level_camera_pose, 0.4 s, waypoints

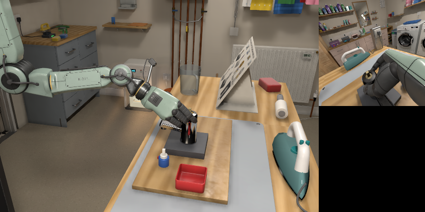R 99 465 921, 68 65 33, 44 0 -90, 32, tips 20 18 149, 20 87 150, 8 52 87, -13 49 77. Base. Camera 607, 0 42 91, 100 0 0
R525616480568565533544500410032t500500500i500500500m500500500r500500500 B500500500

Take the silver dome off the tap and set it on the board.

R525615480568565533544500410017t501522497i503479495m500500494r500500495
